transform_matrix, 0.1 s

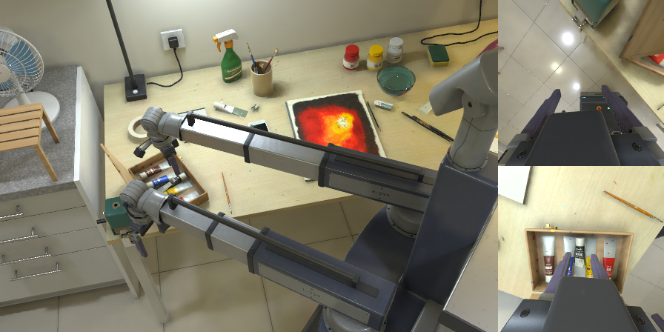R 797 -18 840, -4 -9 -100, -91 41 0, 37. L 671 233 839, 0 0 -100, 9 -100 0, 80. Camera -117 711 2222, 40 -49 -78, -82 -57 -7
right matrix: -0.410 -0.911 -0.036 0.797 -0.907 0.412 -0.085 -0.018 0.092 -0.003 -0.996 0.840; gripper: 0.037
left matrix: 0.995 0.095 0.003 0.671 0.095 -0.995 0.001 0.233 0.003 0.000 -1.000 0.839; gripper: 0.080

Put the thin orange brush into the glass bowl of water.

right matrix: -0.313 -0.949 -0.033 0.784 -0.946 0.314 -0.083 -0.022 0.089 0.006 -0.996 0.840; gripper: 0.034
left matrix: 0.995 0.095 0.004 0.671 0.095 -0.995 0.002 0.233 0.004 -0.001 -1.000 0.839
